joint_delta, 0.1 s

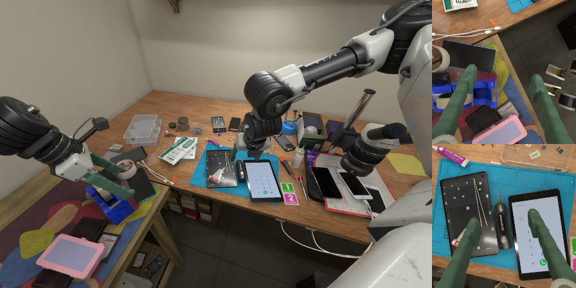R joints -34 137 57 124 -72 -21 13, 576 -347 850, 38 -18 -91, -43 -90 0, 80. L joints 132 27 -89 99 -71 10 -95, 601 70 927, 6 -37 -93, -98 -18 0, 89. Torso joints 324. Camera 226 -38 1321, 66 -34 -67, -46 -89 0

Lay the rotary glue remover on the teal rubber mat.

R574472487476504609437511 L501500501501499500501500
